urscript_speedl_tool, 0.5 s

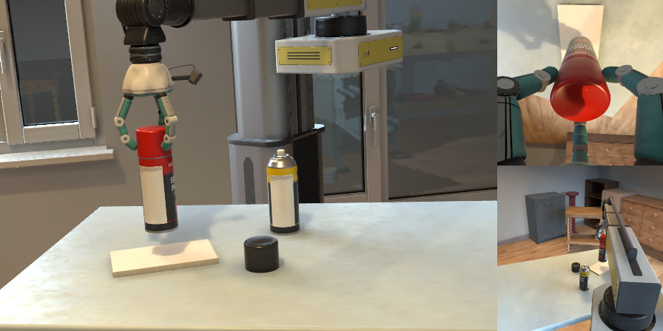R -196 254 1346, 0 100 0, -28 0 -96, 59, tips 0 -38 146, 33 19 145, -32 18 145. Camera 1299, -1 23 97, 100 6 0

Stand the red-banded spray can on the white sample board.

speedl(in_tool([0.001, 0.001, 0.101, 0.00, 0.00, 0.00]), a=5)
rq_move(176)
set_thumb([0.000, 0.000, 0.000])
set_index([0.000, 0.000, 0.000])
set_middle([0.000, 0.000, 0.000])
